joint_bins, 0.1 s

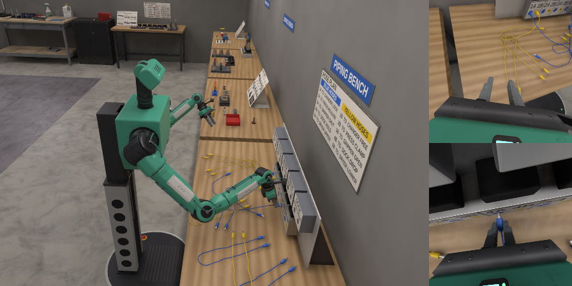R joints 42 9 -40 74 18 -83 36, 740 -95 67, 42 -1 -91, -1 -100 0, 14. L joints -18 35 52 121 73 -98 -34, 383 552 218, 56 -27 -79, -44 -90 0, 33. Torso joints 733. Base. Camera 387 -1402 1184, 1 87 -50, 100 1 3

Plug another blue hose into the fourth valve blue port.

129 127 128 126 128 129 127 0 128 128 128 128 128 128 128 76 128 128 128 128
